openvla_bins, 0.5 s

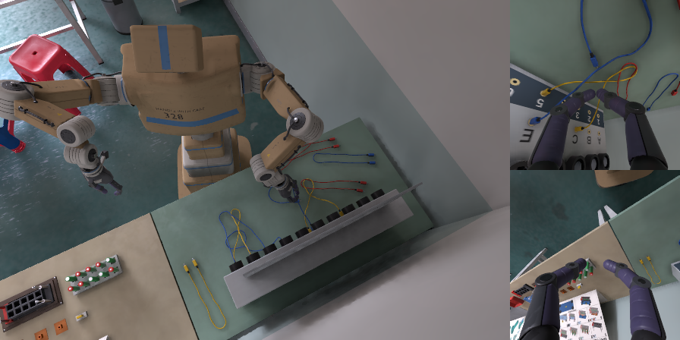R -512 77 1098, -4 53 85, 99 14 -5, 25, tips 0 -21 146, 0 21 146. L 172 103 1284, 49 37 79, 15 -93 34, 0, tips 0 10 147, 0 -7 147. Base. Camera 2144, 1 -35 -94

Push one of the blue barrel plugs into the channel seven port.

128 128 128 128 128 128 51 128 128 128 128 128 128 128 137 159 128 127 125 0 128 106 114 128 157 106 128 128 128
